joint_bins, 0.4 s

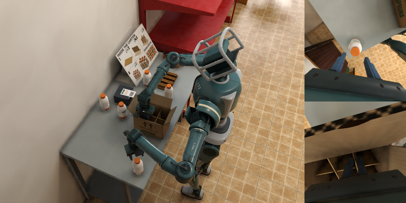R joints 96 -20 -112 63 106 -77 -10, 406 155 989, 0 -9 -100, 100 0 0, 13. L joints 124 97 -120 114 -92 95 -26, 327 462 1056, 0 0 -100, -70 -71 1, 55. Torso joints 486. Base. Camera -48 1089 2432, 25 -58 -78, -92 -39 -1

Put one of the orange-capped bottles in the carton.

143 132 144 133 134 112 129 45 128 128 128 128 128 128 128 126 128 128 128 128
